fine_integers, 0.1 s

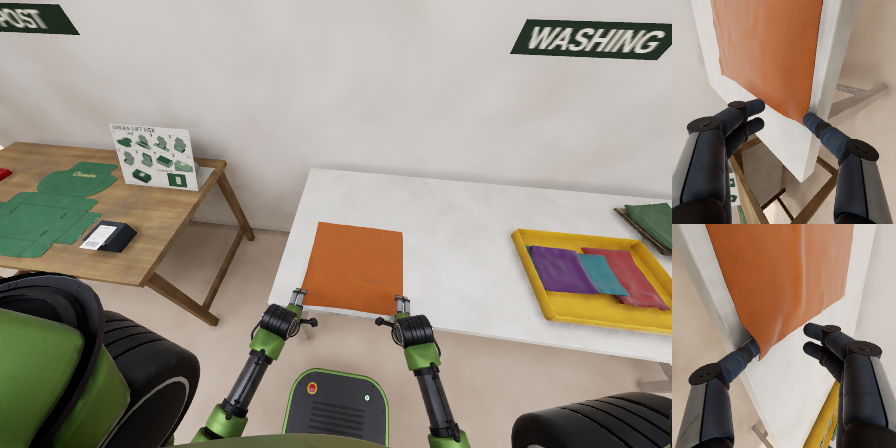R 400 -171 39, 76 -5 -64, 64 -4 76, 42, tips 0 -30 146, 12 29 147, -12 29 147. L 377 175 39, 77 -2 -64, -64 3 -77, 42, tips 0 30 146, 12 -29 147, -12 -29 147. Base. Head 8 52. Camera 105 11 861, 61 9 -79, 14 -99 0
40030,-17107,3925,17529,16375,7630,4184,0,-2990,14561,1152,2937,14668,-1152,2872,14664,37749,17533,3908,-16712,17339,-8070,4178,0,2983,14572,1151,-2880,14684,-1152,-2931,14681,0,0,0,1396,9073

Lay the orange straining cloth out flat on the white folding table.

38599,-17111,4116,17446,16259,7768,4463,0,-3158,14561,1151,3016,14667,-1151,3043,14664,36975,17518,4000,-16636,17207,-8255,4439,0,3138,14572,1151,-3069,14684,-1151,-3009,14679,-8,22,0,1399,9072
